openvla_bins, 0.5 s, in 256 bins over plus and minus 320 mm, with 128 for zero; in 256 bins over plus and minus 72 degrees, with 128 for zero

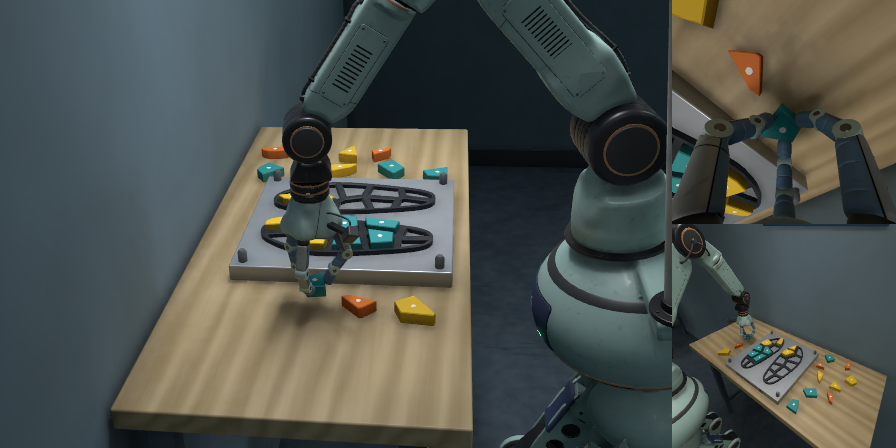R -35 88 1389, 3 88 47, -98 13 -18, 29, tips 0 -21 145, 20 11 145, -19 12 146. Base. Camera 784, -4 -88 -47

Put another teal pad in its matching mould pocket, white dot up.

148 95 165 126 81 102 25 128 128 128 128 128 128 128 128 128 128 128 128
